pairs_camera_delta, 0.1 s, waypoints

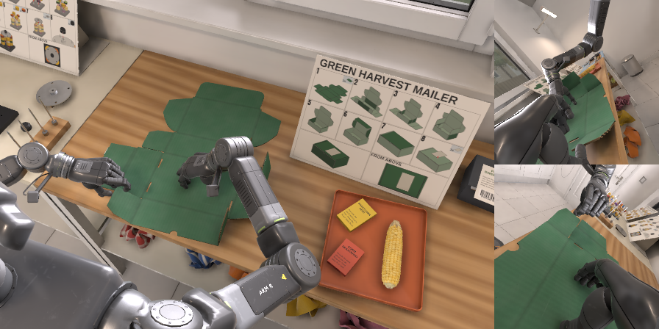R -130 64 1112, 2 55 83, -95 -25 19, 70, tips 14 2 124, 21 88 126, 4 87 125, -12 90 122, -27 92 108. L -335 76 1070, 51 52 68, -85 21 48, 29, tips 16 -17 106, 16 -79 108, 6 -43 74, -10 -40 66, -21 -39 59. Base. Camera 1728, -3 -56 -83

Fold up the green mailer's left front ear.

R: position x=+1 y=+10 z=+10 rotation rx=-0.8 ry=+0.5 rz=-0.4 grip=-2 thumb thumb_x=+1 thumb_y=+4 thumb_z=+0 index index_x=+0 index_y=+1 index_z=+0 middle middle_x=+0 middle_y=+2 middle_z=+1 ring ring_x=+0 ring_y=+0 ring_z=+0 little little_x=+0 little_y=+0 little_z=+0 | L: position x=+17 y=-3 z=-12 rotation rx=-0.2 ry=+0.5 rz=-0.1 grip=-1 thumb thumb_x=-1 thumb_y=+0 thumb_z=+0 index index_x=+0 index_y=+0 index_z=+0 middle middle_x=+0 middle_y=+0 middle_z=+0 ring ring_x=+0 ring_y=+0 ring_z=+0 little little_x=+0 little_y=+0 little_z=+0 | base forward=+0 left=+0 turn_left=+0.0
